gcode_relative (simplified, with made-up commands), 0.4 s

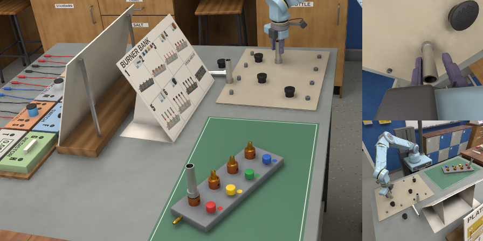R 505 -446 65, -1 0 -100, 70 -71 0, 37. Base. Camera 261 1320 860, 31 -80 -52, -95 -30 -11

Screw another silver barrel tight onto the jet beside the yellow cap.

G91 G1 X0.0 Y0.0 Z-0.6 A0.0 B0.0 C0.0 S13.8
